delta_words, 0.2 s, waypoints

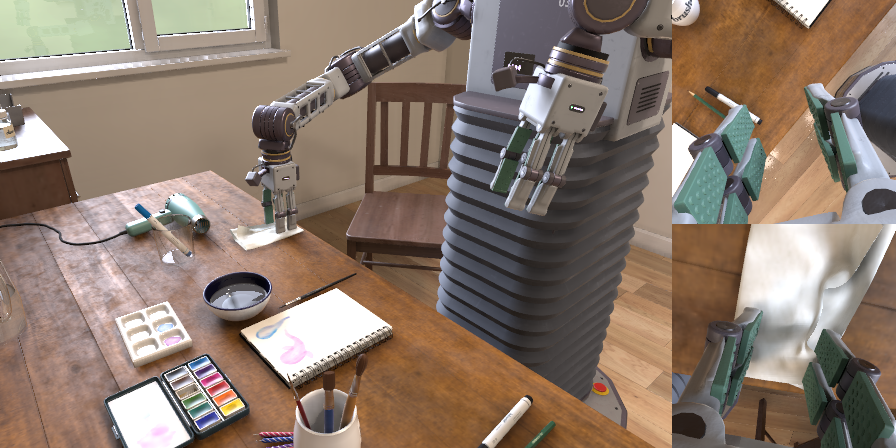R -140 503 1053, -1 100 2, -55 -2 84, 46. L 235 246 595, -26 97 -1, -4 0 100, 45. Camera 535, -1 44 90, 100 2 0

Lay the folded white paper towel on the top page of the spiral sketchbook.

R left 2 up 18 near 1 cw 3 close 2 L right 0 tipaway 0
